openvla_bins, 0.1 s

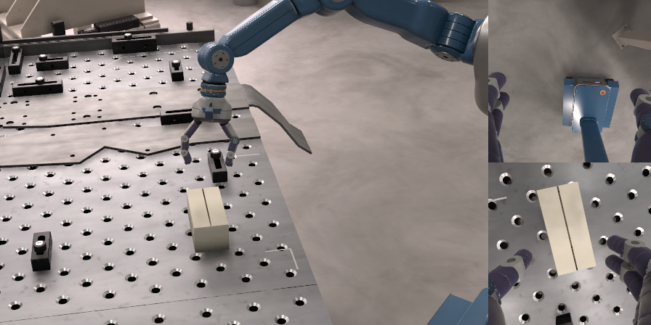R -84 -10 1905, -8 98 20, -100 -8 -2, 79, tips 0 -49 146, 12 47 147, -12 47 148. L 547 193 1433, 2 87 50, -81 -27 51, 126, tips 0 75 145, 12 -74 147, -12 -74 147. Camera 1971, -2 -87 -50

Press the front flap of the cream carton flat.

128 125 127 128 128 128 255 128 126 128 128 126 128 128 126 128 128 128 128 128 128 128 255 128 128 128 128 128 128 128 128 128
